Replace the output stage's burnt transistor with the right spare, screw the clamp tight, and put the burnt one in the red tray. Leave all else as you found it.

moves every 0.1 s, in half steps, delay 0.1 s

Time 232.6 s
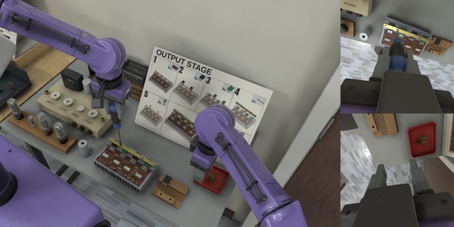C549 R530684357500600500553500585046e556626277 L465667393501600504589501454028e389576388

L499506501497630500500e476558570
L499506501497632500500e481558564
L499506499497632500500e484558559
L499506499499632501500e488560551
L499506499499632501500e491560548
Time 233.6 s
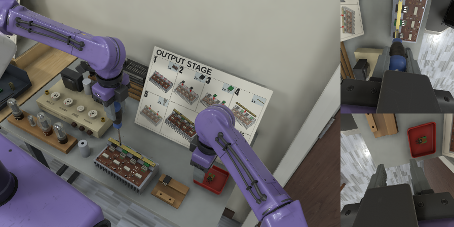C549 R530685357500600500553500585046e556626277 L466668394503600499434501425028e384597409

L497506497500636500500e504554528
L497506497500636500500e505554527
L497506500497636500500e505554524
L497504500497630500500e505550521
L497504500499596501500e505538515
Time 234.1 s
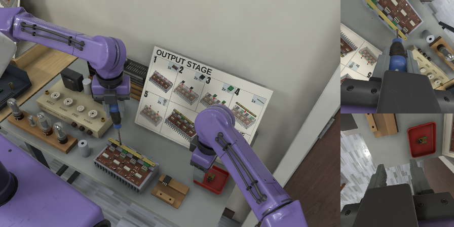C549 R530685357500600500553500585046e556626277 L466668394501600497400501505029e384607414

L497504500500558500500e503524508
Le502512504
hold
hold
hold
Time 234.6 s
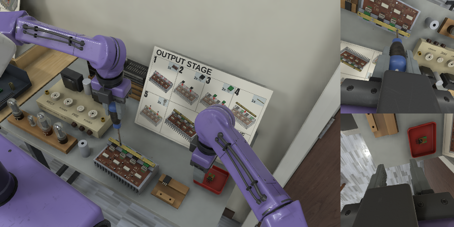C549 R530684357500600500553500585046e556626277 L466668394500600497406501535029e384611416

R470492518515502519506 L500504500499498501500
R438482535530504538500 L500502500499490501500
R411474549540506554500 L500490500
R400468552546506559500 L500478500
R399466554548508563500e499534463 L499468499500510500500
R399462554548508563500e499538466 L499466499500528500500
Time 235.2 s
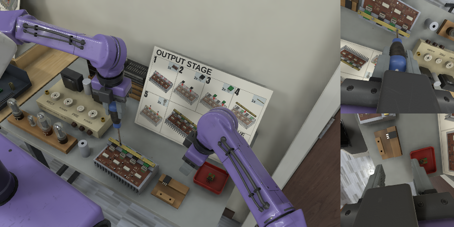C549 R518681364477596517555498583052e556629273 L466667394500600496405501531029e384610415

R400460555549508565500 L499468499500542500500
R402458556551506563500 L500470500500548500500
R403456555551506563500 L500470503500550500500
R404456553551506563500 L499472501500548500500
R404454551549508565500 L500480500500534500500
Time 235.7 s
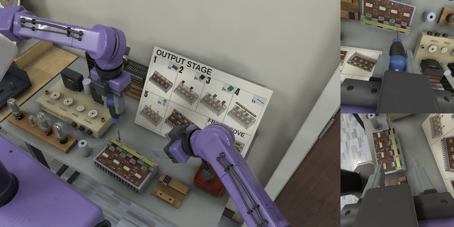C549 R497674375443568546560497580052e556636268 L466660394499600497416501554029e385610415

R406454549549508565500 L499490499
R409452549548508563500e493588529
R416456547546508559500
R441468535533508544500
hold
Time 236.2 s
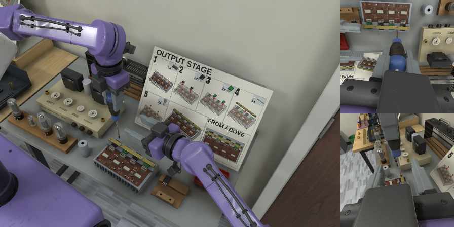C549 R478664385425520563564498577052e555648272 L466658394498600497425501566029e385609415

hold
hold
hold
R500500500501500501500
hold
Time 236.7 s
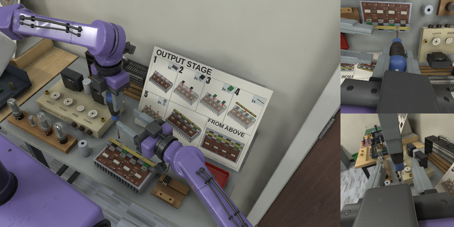C549 R474661387426507566567499575052e554656274 L466658394498600497425501566029e385609415

R500500500
hold
R489500509
R471502525
R455504540
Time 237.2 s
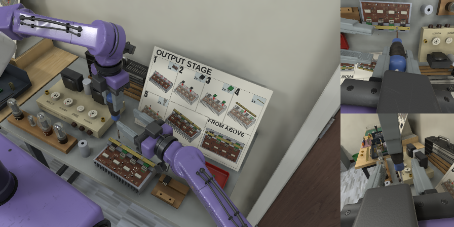C549 R474661387426506566567499575052e553657274 L466658394498600497425501566029e385609415

R445506550
R449504546
R460502537
R475500521
R488500510
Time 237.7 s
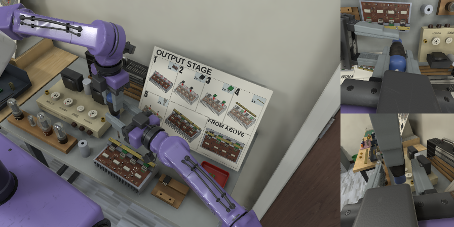C549 R465662396425506566566499575052e553657288 L466658394498600497425501566029e385609415

R496500504500500500460
R499500501500500500460
R500500500500500500462
hold
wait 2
L500500500500500500526
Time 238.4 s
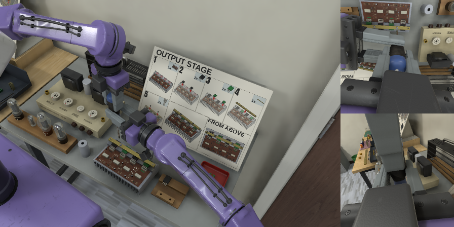C549 R463662397425506566566499575032e553656290 L466658394499600497425501566029e385609415

hold
hold
hold
L500474500e501494496
L500428500e502470486
L490396507e492454479
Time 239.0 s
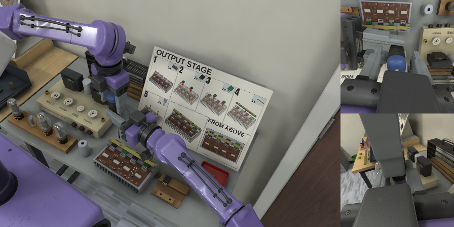C549 R463662397425506566566499575032e553656290 L466657394498600497425501566055e385609415

L475392518
R500504503494498492500 L448420536
R503514514483496477500 L422456558
R508524527473494461500 L400484579500500500500
R515532533466494452500 L388500589e391538500
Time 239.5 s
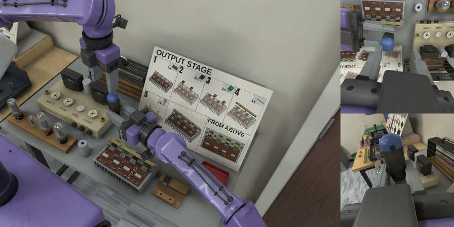C549 R464663397425510565566499575032e554652292 L460640398499600497425501566055e378602412

R523534537464494448500 L381506591501500499500e389546496
R527534536462494446500e460338567 L379506590e392550490
R527534533462494446500e446360567 L379506590
R525536532461494445500e435380571 L379506593
R525542532462494443500 L394508582501500501500
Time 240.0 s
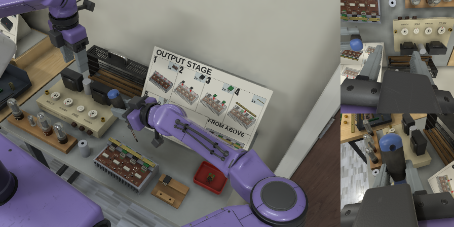C549 R467670404432549554560496580032e550620305 L437640416500600498425502566055e356610410

R525548532462492443500 L429506554
R528558531462492443500 L464504527
R530570530461492442500
R531588531459492441500
R531610531458492439500
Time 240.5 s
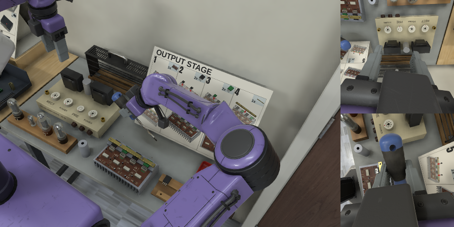C549 R472681410456583533554496584032e534604321 L423641427500600498425501566055e347616407

R528626531458492439500
R527634530459492441500e381576605
R522630526467492450500e397594588
R515620516477494466500e426594562
R507604507
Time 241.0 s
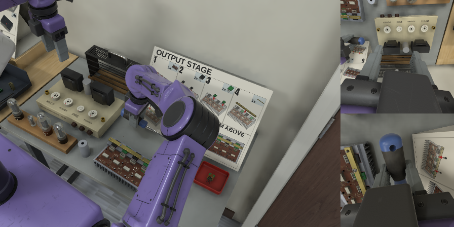C549 R479705416492600505548500587032e511613342 L423641427500600498425501566055e347615407

R501584501
R499566499
R499548499
R497532497
R499516499
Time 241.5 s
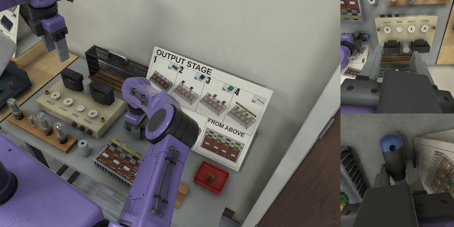C549 R480722417500600500547500588032e505625347 L423641427500600498425501566055e347615407

hold
hold
hold
R500500500500500500514
hold
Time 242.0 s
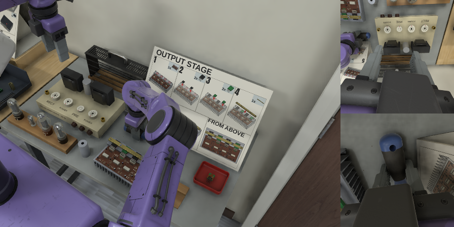C549 R480724417500600500547500588032e504626347 L423641427500600498425501566055e347615407

hold
hold
R500486500
R500454500
R500422500
R501400499
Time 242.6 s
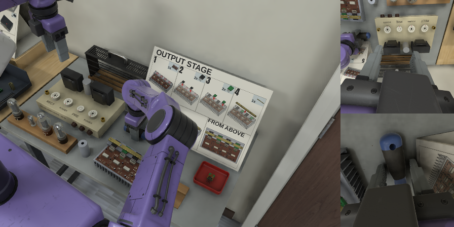C549 R480722417500600500547500588046e504624347 L423641427500600498425501566055e347615407

R507396490
R516400477e528434469
R531408458497500500514
R548420436
R562426418
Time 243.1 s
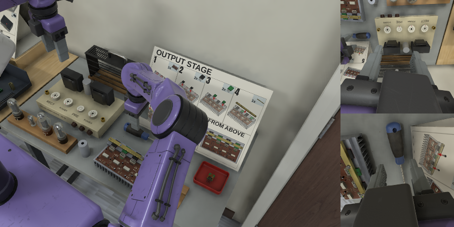C549 R482703415500600500547500588046e509611342 L423641427500600498425501566055e347616407

R571430405500500500500
R574432399
R575434395e571438397
R564446410
R543466439
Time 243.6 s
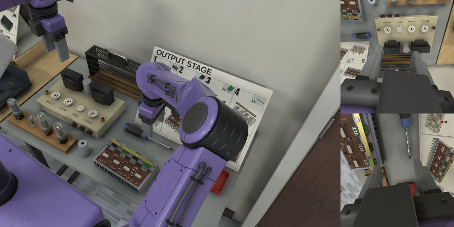C549 R496688397500600501547499588060e522595325 L423641427500600498425501566055e347616407

hold
R508496488
hold
hold
hold
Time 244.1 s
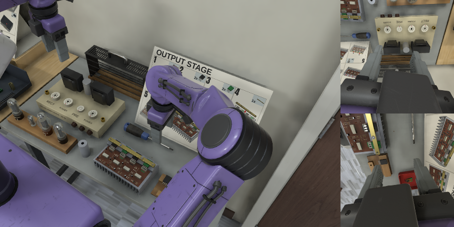C549 R501684390500600500547500588060e527592317 L423641427500600498425501566055e347616407

hold
hold
R503500500
hold
hold
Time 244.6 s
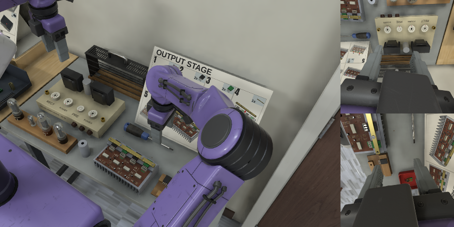C549 R501684389500600500547500588060e527592317 L423641427500600498425501566055e347616407

hold
hold
hold
hold
hold
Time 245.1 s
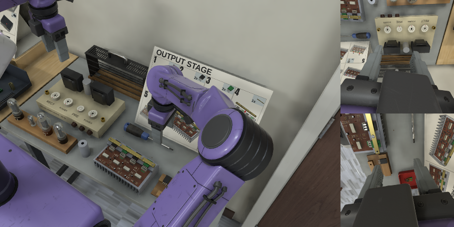C549 R502684389500600500547500588060e527592317 L423641427500600498425501566055e347616407

hold
hold
hold
hold
hold
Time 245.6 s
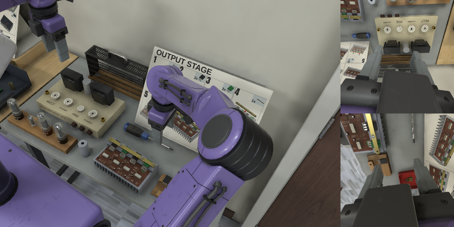C549 R502684389500600500547500588060e527592317 L423641427500600498425501566055e347616407

done
